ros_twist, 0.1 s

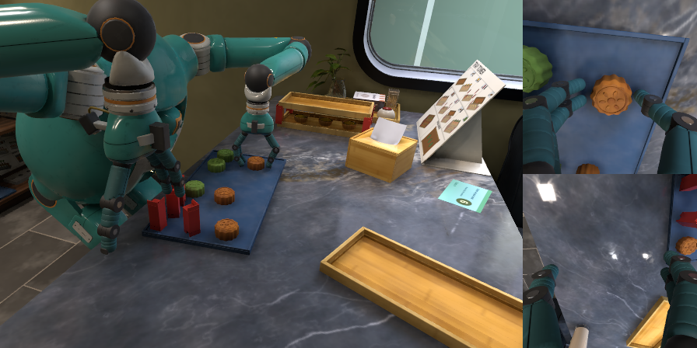R 382 -419 187, 0 0 -100, 0 100 0, 126, tips 0 -75 146, 12 74 147, -12 74 147. L 355 114 25, 0 0 -100, 99 16 -1, 60, tips 0 39 145, 12 -38 146, -12 -38 146. Base. Camera 668 -775 472, -28 84 -46, 94 33 4

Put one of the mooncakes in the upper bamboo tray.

right_twist: {linear: {x: 0.000, y: 0.000, z: 0.000}, angular: {x: 0.00, y: 0.00, z: 0.00}}
right_gripper: {position: 0.126}
right_thumb: {thumb_x: 0.000, thumb_y: 0.000, thumb_z: 0.000}
right_index: {index_x: 0.000, index_y: 0.000, index_z: 0.000}
right_middle: {middle_x: 0.000, middle_y: 0.000, middle_z: 0.000}
left_twist: {linear: {x: 0.000, y: 0.000, z: 0.000}, angular: {x: 0.00, y: 0.00, z: 0.00}}
left_gripper: {position: 0.055}
left_thumb: {thumb_x: 0.000, thumb_y: -0.040, thumb_z: -0.001}
left_index: {index_x: 0.000, index_y: 0.036, index_z: -0.001}
left_middle: {middle_x: 0.000, middle_y: 0.041, middle_z: 0.000}
cmd_vel: {linear: {x: 0.000, y: 0.000}, angular: {z: 0.00}}
